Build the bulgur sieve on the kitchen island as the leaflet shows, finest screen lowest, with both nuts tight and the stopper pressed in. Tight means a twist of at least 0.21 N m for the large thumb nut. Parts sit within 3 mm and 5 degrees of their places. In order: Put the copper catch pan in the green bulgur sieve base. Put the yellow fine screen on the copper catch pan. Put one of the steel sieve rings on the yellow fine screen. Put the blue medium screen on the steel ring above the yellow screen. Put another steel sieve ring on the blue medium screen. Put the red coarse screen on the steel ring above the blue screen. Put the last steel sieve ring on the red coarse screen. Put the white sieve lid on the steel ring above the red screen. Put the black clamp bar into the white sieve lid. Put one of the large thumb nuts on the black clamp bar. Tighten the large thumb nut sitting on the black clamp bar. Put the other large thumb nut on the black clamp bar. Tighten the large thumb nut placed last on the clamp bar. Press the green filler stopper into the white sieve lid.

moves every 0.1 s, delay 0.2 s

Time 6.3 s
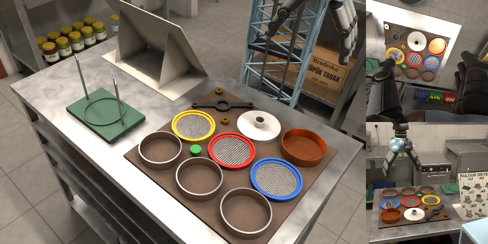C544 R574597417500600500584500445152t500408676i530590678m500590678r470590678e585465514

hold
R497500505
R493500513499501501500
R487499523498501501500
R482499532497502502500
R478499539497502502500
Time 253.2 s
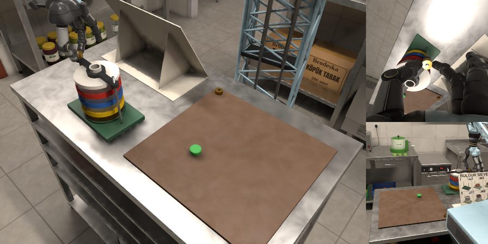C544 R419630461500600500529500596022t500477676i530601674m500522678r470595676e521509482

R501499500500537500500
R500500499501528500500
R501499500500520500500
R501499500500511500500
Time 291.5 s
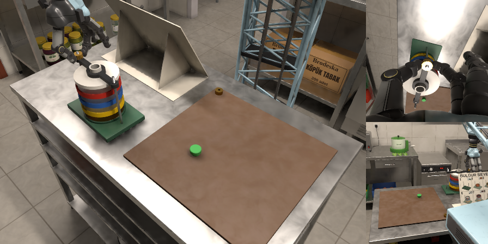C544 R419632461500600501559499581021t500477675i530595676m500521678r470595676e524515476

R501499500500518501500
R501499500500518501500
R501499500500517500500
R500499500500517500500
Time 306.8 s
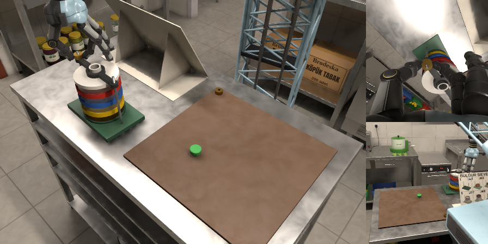C544 R419632461501600500599499515021t500476675i530597676m500520677r470595676e527521471

Rt500505499m500492498
Rt500499500m500500501
Rm500501500
Rt500500499
R500500500t500500499m500501499
Rt500499499m500501499
Rm500501500
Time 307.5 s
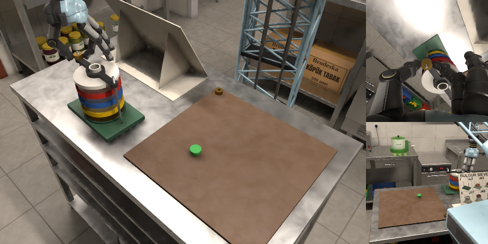C544 R420632461501600500599499516026t500474675i530597676m500523678r470595676e527521471

R500499500500499500500m500501500
R500499500500493500500
R500499500500485500500
R500499500500473500500
R500499500500463500500e497492507
R499499501500458500500i500502499r500502499
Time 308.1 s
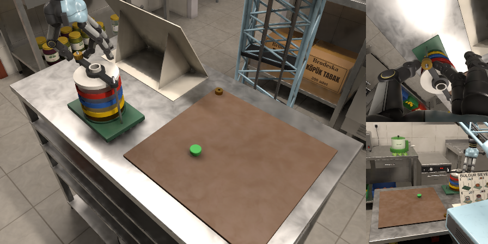C544 R420632461501600500597499525028t500473674i530597676m500524677r470595676e526520472

R500500501500457500500t500501501i500506497m500501500r500507497
R499499500499458500500t500500501i500513492m500502500r500514493
R500499500499458500500t500499501i500516490r500517490
R500499500500458500500i500515490r500515490
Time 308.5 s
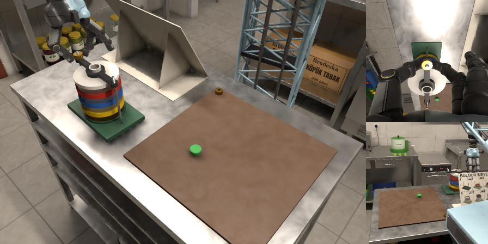C544 R419632461500600501570499572028t500473674i530599675m500524677r470597675e524516475

R500500500500458500500i500511492r500512492e495492508
R500499500500464500500i500508493r500510493
R500499501500472500500i500507494r500507494
R501500500500484500500r500505496
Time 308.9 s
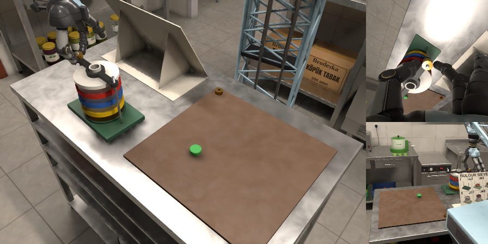C544 R419631461500600500518500598030t500472675i530616664m500526678r470616664e522512479

Rt500499501i500504497
Rr500502498
hold
Rr500501499
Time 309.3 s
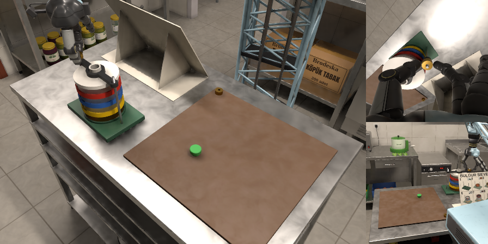C544 R420631461500600501491499600030t500472675i530624658m500526678r470624657e521510481

Rr500505496
Rt500504500m500498501r500504496
Rt500506500m500496501
hold
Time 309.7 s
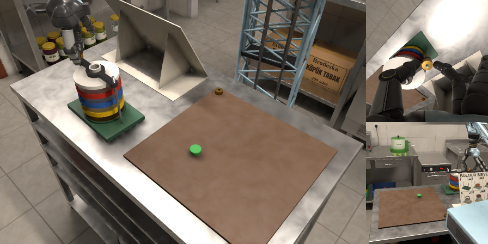C544 R420631461500600500492500600031t500471676i530625657m500526678r470623659e521510481

Rt500506500m500499500
Rt500502499m500497499
Rt500509497i500497503m500486495r500497503
R500500501t500516493i500493506m500474489r500494505
Rt500521491i500493506m500466485r500493506
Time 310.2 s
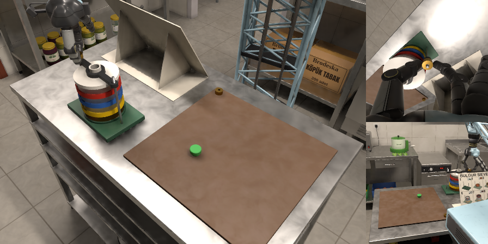C544 R420631461500600500492500600025t500476677i530625657m500525679r470625657e521510481

Rt500519492i500492506m500471487r500492506
Rt500513495i500492506m500480492r500492506
Rt500509497i500492506m500485495r500492506
Ri500492505r500492505
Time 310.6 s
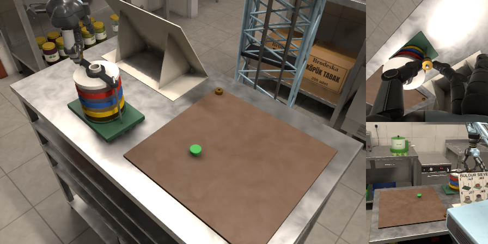C544 R420631461500600500492500600021t500477676i530617663m500522678r470618663e521510481

Ri500492505m500485495r500492505
R500499500500501500500i500493504r500492505
R500500500500507500500i500492504r500492505
R500500500500513500500r500492504
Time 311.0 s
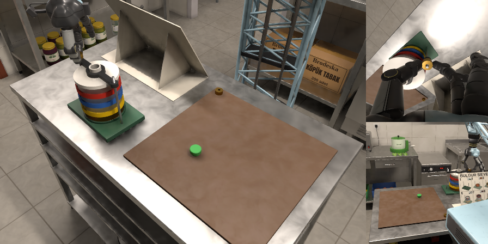C544 R420631461500600500492500600022t500477676i530607670m500522678r470608669e521510481

R500500500500517500500i500494503r500493503
R500500500500518500500t500511496i500494503m500483494r500495502
R500500500500518500500t500513495m500480492r500497502
R500500500500518500500t500515494m500477491r500498501
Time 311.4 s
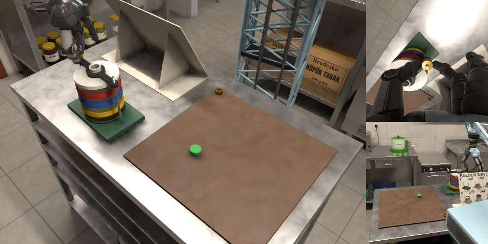C544 R420631461500600501507499600022t500477676i530599674m500522678r470598675e521511480

R500500500500518500500t500517493m500474489
R500499500500518500500t500515495i500499500m500477491r500498501
R500499500500518500500t500516494m500474490r500499500
R500499500500518500500t500518493m500471488
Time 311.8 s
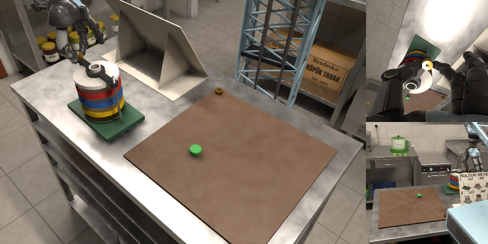C544 R420631461500600500531499595022t500477675i530595676m500522678r470595676e522513478

R501499500500518500500t500521492m500468486
R501500500500517500500r500501500
R501500500500517501500m500469486
R501500501500518500500t500518493m500472488
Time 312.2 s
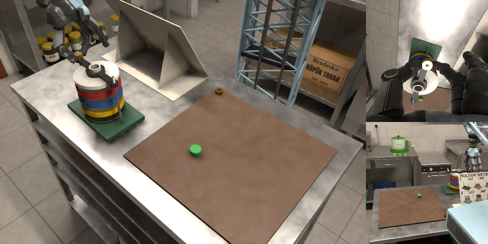C544 R419631461501600500554499584021t500477676i530594676m500522678r470594676e523515477

R501500501500518500500t500520492m500469486e504507494
R500500500500518500500t500521491
R501499500500518500500
R501499500500518500500
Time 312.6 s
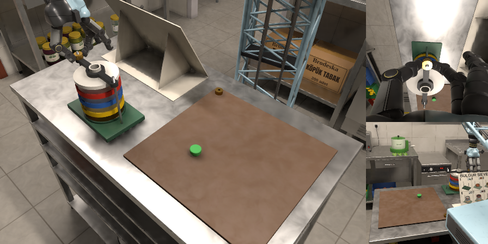C544 R419631461501600500573499568021t500477676i530594676m500521678r470595676e524516475

R500500500500518500500
R501500500500518500500
R501500500500517500500
R501499500500517500500
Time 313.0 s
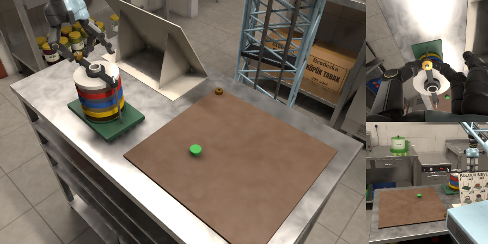C544 R419631461500600500588500548021t500477676i530594676m500521678r470595676e526519473

R501499500500518500500
R501500500500517500500
R501500500500511500500
hold
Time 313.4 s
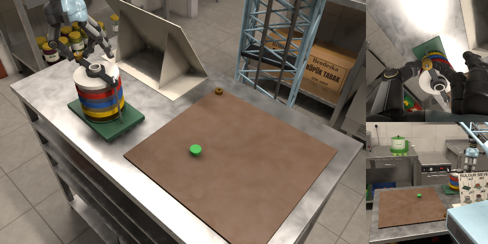C544 R419631461501600500597499525021t500477676i530594676m500521678r470595676e526520472

hold
R501499500500489500500
R501499500500477500500
R501499500500465500500e498493505
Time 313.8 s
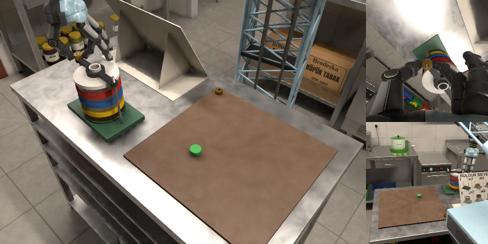C544 R419632461501600500599499515021t500477676i530594676m500521678r470595676e527521471

R501499500500459500500
R500499500500456500500
R500499500499456500500
R501499500499456500500
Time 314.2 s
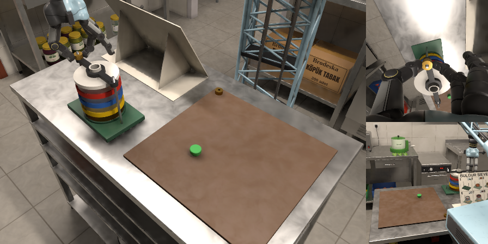C544 R419631461500600501585499553021t500477676i530594676m500521678r470595676e525518473

R501499500499458500500
R500499500500463500500
R500499500500470500500e496494506
R500499500500479500500
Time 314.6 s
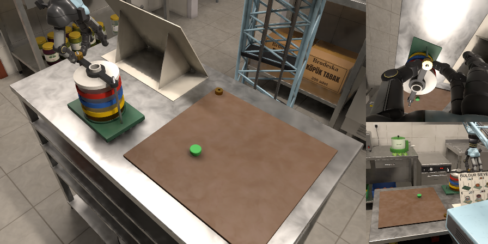C544 R420631461500600500540500592021t500477675i530594676m500521678r470595676e523514478

R500499500500486500500
R500499500499493500500t500518493m500472488r500499500
Rt500513496i500498501m500481493r500498501
Rt500509497m500486495
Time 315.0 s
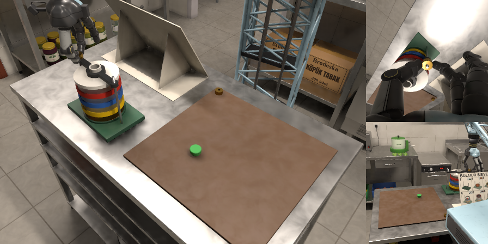C544 R420631461500600501508499600021t500478675i530594676m500521678r470595676e521512480

Rt500510496i500499500m500484494
Rt500510497i500501500m500486495r500501500
Rt500505499i500501500m500492498r500501500
Rt500500501m500499500
Rt500499500i500499500m500501500r500499500
hold
Rt500499499
Rm500500499
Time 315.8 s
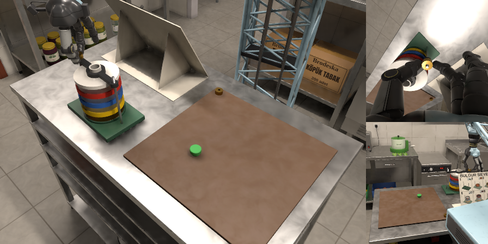C544 R420631461500600500506500600026t500475676i530593677m500524679r470593677e521511480

Rt500495499i500502499m500504499r500502499
Rt500494500i500517492m500506500r500516492
Rt500495500i500520489m500505500r500523486
Ri500520488m500502500r500523485
Ri500515489r500516489
Ri500512491r500509493
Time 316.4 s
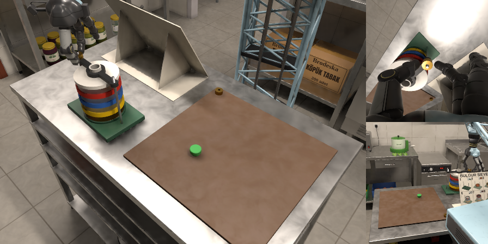C544 R420631461500600500506500600036t500470676i530609669m500529678r470610668e521511480

Ri500508493r500505496
Rr500502498
Ri500502498r500505496
R500498500t500498500m500502500
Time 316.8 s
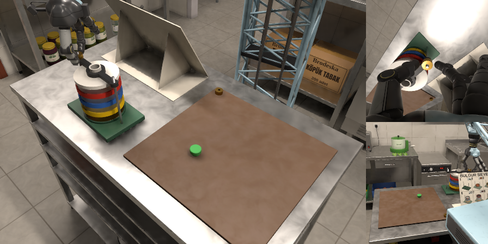C544 R420631461500600500506500600037t500469676i530623659m500529678r470620661e521511480

R500491500t500497500
R500482499m500502500r500501499
R502472499
R505468498500498500500
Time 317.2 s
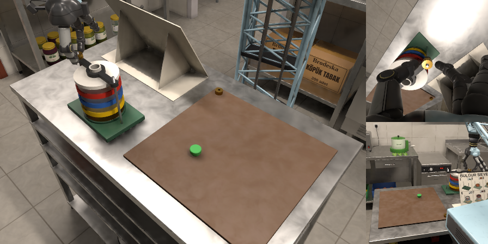C544 R419629461500600500506500600040t500468676i530624657m500531678r470625657e521511481

R513474494501491500500
R520484490501484500500
R526493486500480500500
R526495485500480500500
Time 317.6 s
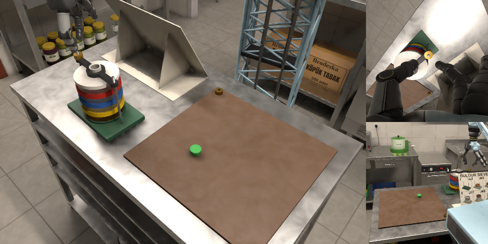C544 R423618459500600500498500600042t500466676i530624657m500531678r470624657e525504482

R527497486500480499500e517487498
R527497486500479499500e517488498
R527498486500479500500e516487500
R527497487500480500500e515486502
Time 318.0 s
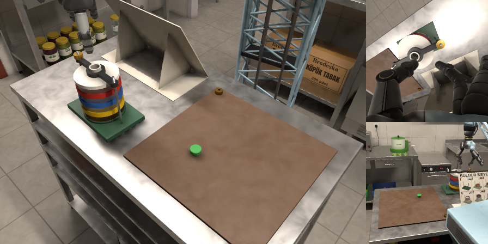C544 R433617454500600500470500595042t500466676i530624657m500531678r470624657e532497482

R527497487500480500500
R526498486500480500500
R527498485500480499500
R527497485500480499500
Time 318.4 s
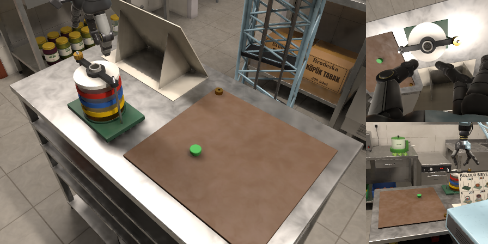C544 R444616448500600500444500583042t500466676i530624657m500531678r470624657e539492482

R527497487500479500500
R528498487500480500500
R528497486500480500500
R528497486500480499500
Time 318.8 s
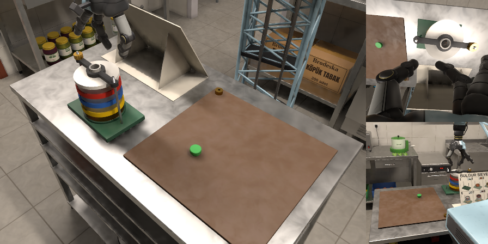C544 R455615443500600500423500564042t500466676i530624657m500531678r470624657e544487483

R528498488500479500500
R529501490500480500500
R532505492500480500500
R533508496500480499500
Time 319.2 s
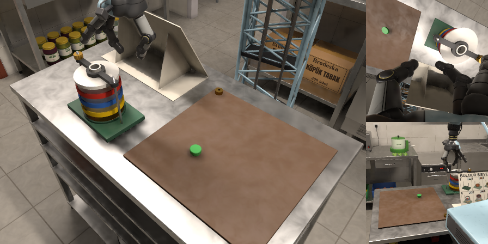C544 R466614437500600500408500539042t500466676i530624657m500531678r470624657e549482485

R536511499500479499500
R537513500500480500500
R539514501500480500500
R539514502500480500500
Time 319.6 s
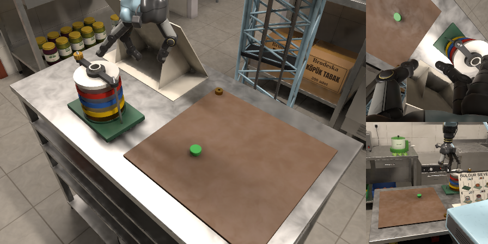C544 R480618436501600500401501512042t500466676i530624657m500531678r470624657e554478487

R537513504500480499500
R537513504500480499500
R537513503500480500500
R537512502500479500500
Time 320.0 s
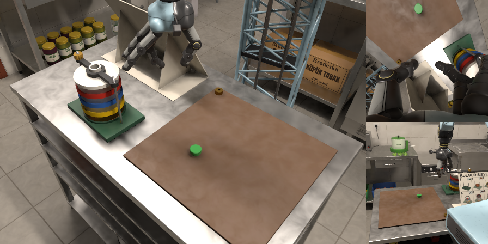C544 R495623437501600500401501483042t500466676i530624657m500531678r470624657e558474490

R539513501500480500500
R538513501500480499500
R537514503500480499500
R534514507500480500500
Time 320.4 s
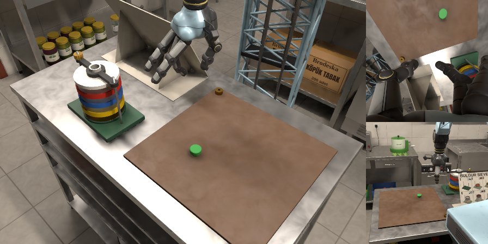C544 R510629437500600500410500456042t500466676i530624657m500531678r470624657e561472491

R530517516500480500500
R525519523500480500500
R519522531500479499500
R515524537500480499500
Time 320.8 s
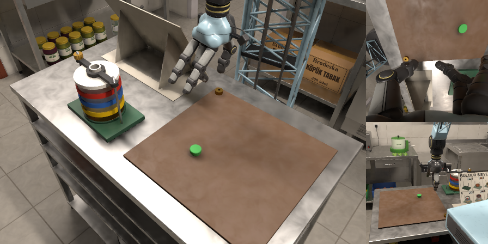C544 R523635441500600500426500433042t500466676i530624657m500531678r470624657e563471492

R512525541500480499500
R510525541500480500500
R509524538500481500500
R508525534500483500500
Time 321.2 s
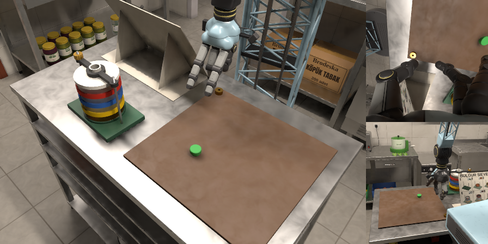C544 R529645455501600500448500414042t500466676i530624657m500531678r470624657e558470495

R506526525500488500500
R503528517501493500500
R501528509
R499525505
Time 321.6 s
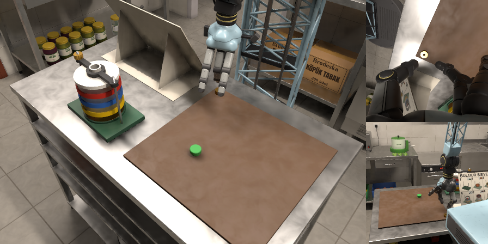C544 R532655467500600500467500405042t500466676i530624657m500531678r470624657e550474495

R499520503
R499516502
R500511501
R500507500
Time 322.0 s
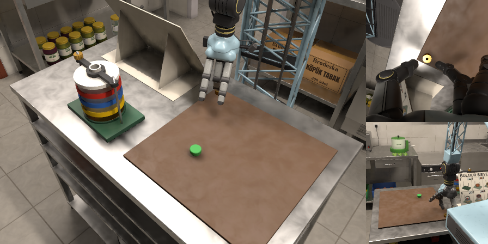C544 R532664470500600501469501405042t500466676i530624657m500531678r470624657e545481489

R499503500499500500500
hold
hold
hold
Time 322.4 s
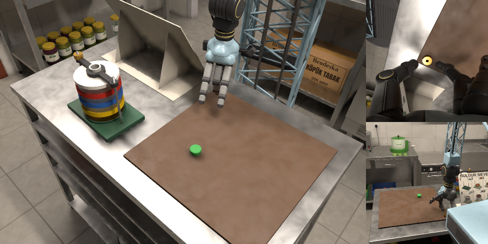C544 R532667470500600500469500405042t500466676i530624657m500531678r470624657e543484487

R501500500t500502500m500499500
R501502500m500498500
R500504499t500507498i500496503m500490497r500497503
R500505499t500502500i500501500m500498500r500500499
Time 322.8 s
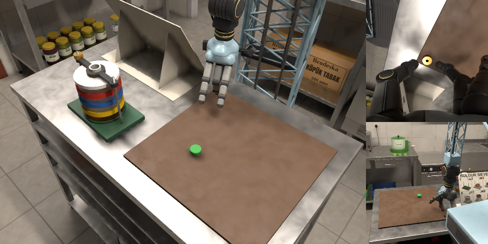C544 R532667470501600500469500405041t500467676i530624657m500531678r470624657e543484487

R500505499t500504499i500499501m500494499r500499501
R500505499t500499501i500502498m500503502r500502498
R499505499
R499505500
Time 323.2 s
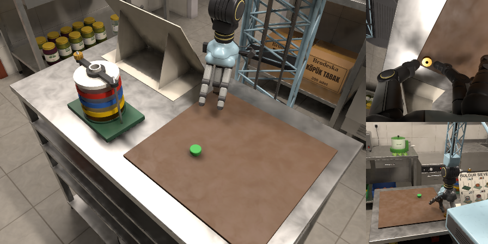C544 R532669469501600500469500405031t500471675i530624658m500525677r470624658e542486486

R500505501
R501504501m500501500
R501503500
R500502500
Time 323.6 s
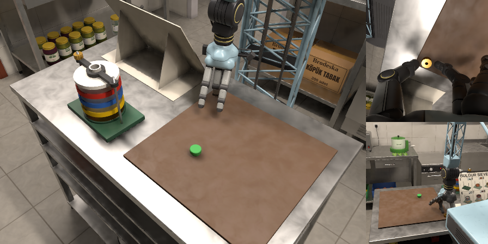C544 R532671469501600500469500405035t500470676i530624657m500528678r470625657e541488485

R500502501
hold
hold
R500500500
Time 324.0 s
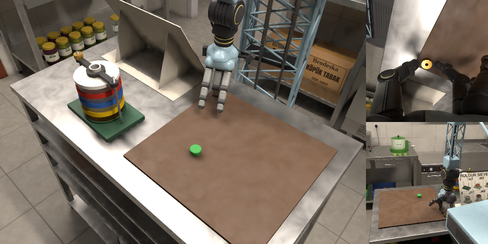C544 R532672469501600500469500405036t500469676i530624657m500529678r470625657e541489484

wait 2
Rt500504500m500496500
Rt500505500m500495500
Rt500505500m500495500
Rt500505500m500495500
Rt500505500m500495500
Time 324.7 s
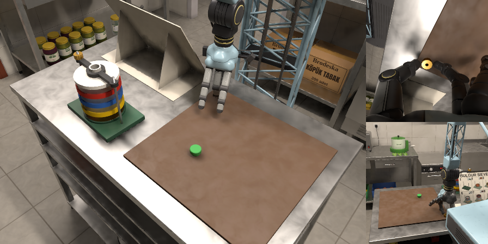C544 R532672469501600500469500405029t500473676i530624657m500525678r470625657e541489484

Rt500501500m500499500
Rt500503499i500499501m500494498r500498502
Rt500506498i500496503m500489496r500493506
Rt500509497i500493506m500486495
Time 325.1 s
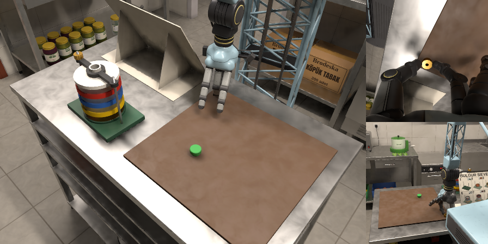C544 R532672469501600500469500405025t500475676i530624657m500523679r470625657e541489484

Ri500492506r500492506
Rt500510497i500492506r500492506
Ri500492506m500487496r500492506
Ri500492505r500492505
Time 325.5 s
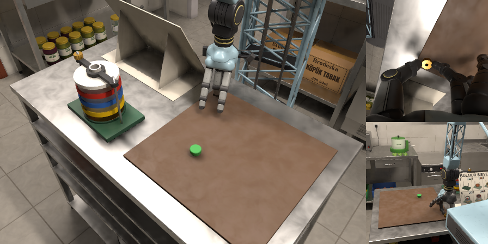C544 R532672469501600500469500405022t500476676i530617662m500521678r470617663e541489484

Rt500509497i500492505r500492505
Ri500492505m500486495r500492505
R500499500i500494504r500492505
R500495499i500494504r500492505
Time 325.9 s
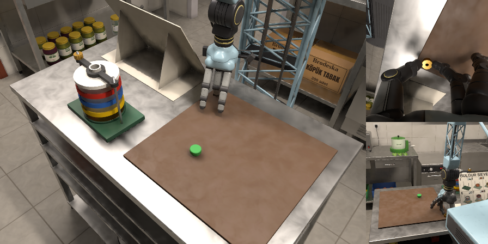C544 R532672469501600500469500405022t500476676i530608669m500522678r470607670e541489484

R500489499i500493504r500494503
R500481498i500493504
R500476497i500493503
R500471495r500498500
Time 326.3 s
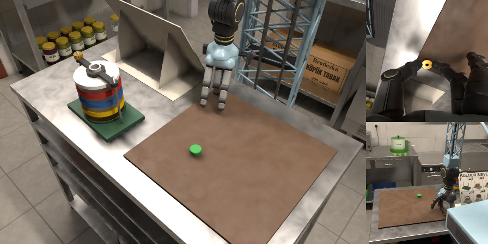C544 R532670469501600500469500405022t500476676i530600673m500522678r470598675e542487485

R499468493500499500500
R496467488501493500500r500498501
R494469482501487500500
R492473476500483499500e508487512
